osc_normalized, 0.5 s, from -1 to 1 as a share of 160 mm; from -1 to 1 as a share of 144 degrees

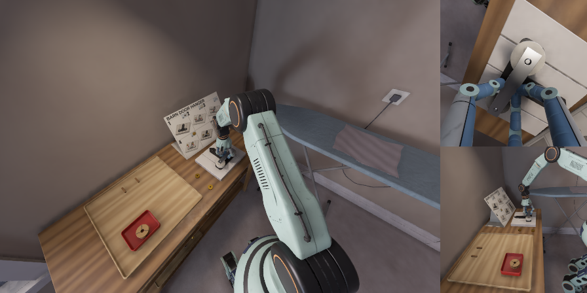R 538 -85 70, -11 -6 -99, 90 42 -13, 16, tips 0 -25 147, 7 9 142, -7 9 142. Base. Camera 43 177 790, 60 -27 -75, -42 -91 0

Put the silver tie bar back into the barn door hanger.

[-0.006, -0.001, -0.040, 0.000, 0.000, 0.000, 0.98, 0.000, 0.000, 0.000, 0.000, 0.000, 0.000, 0.000, 0.000, 0.000, 0.000, 0.000, 0.000]
